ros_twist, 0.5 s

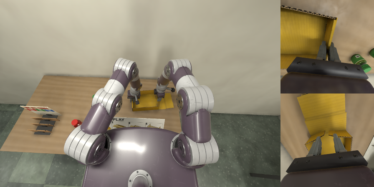R 472 -136 71, 1 -1 -100, -99 -10 -1, 41. L 450 80 50, -2 17 -98, -10 98 18, 13. Base. Camera 7 2 918, 51 1 -86, 3 -100 0

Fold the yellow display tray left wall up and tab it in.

right_twist: {linear: {x: -0.001, y: 0.000, z: 0.000}, angular: {x: 0.00, y: 0.00, z: 0.00}}
right_gripper: {position: 0.041}
left_twist: {linear: {x: 0.000, y: 0.000, z: -0.004}, angular: {x: 0.31, y: 0.02, z: 0.00}}
left_gripper: {position: 0.010}
cmd_vel: {linear: {x: 0.000, y: 0.000}, angular: {z: 0.000}}
